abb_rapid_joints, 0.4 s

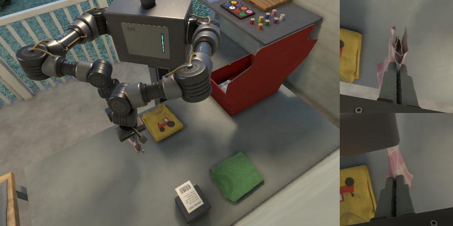R joints 98 12 -99 118 -72 -11 150, 460 -24 1003, 21 21 -95, 71 -70 1, 3. L joints 102 6 -107 89 -71 17 40, 514 30 1003, -7 -8 -99, 72 -70 0, 3. Torso joints 781. Base. Camera 866 322 1777, -55 -18 -82, -25 97 -5
T_ROB_R: MoveAbsJ [98.5,11.9,-98.8,118.0,-71.6,-11.2,149.7], vmax, fine, tool0;
T_ROB_R: g_MoveTo 3.3;
T_ROB_L: MoveAbsJ [102.3,5.6,-106.6,89.0,-70.6,17.1,40.1], vmax, fine, tool0;
T_ROB_L: g_MoveTo 3.0;
Set_torso [780.7];
Set_base [0.0,0.0,0.0];

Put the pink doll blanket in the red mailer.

T_ROB_R: MoveAbsJ [104.4,9.8,-99.5,120.7,-68.1,-6.5,148.8], vmax, fine, tool0;
T_ROB_R: g_MoveTo 5.3;
T_ROB_L: MoveAbsJ [107.1,10.6,-106.4,100.3,-68.9,18.0,52.8], vmax, fine, tool0;
T_ROB_L: g_MoveTo 1.4;
Set_base [0.2,0.0,0.0];
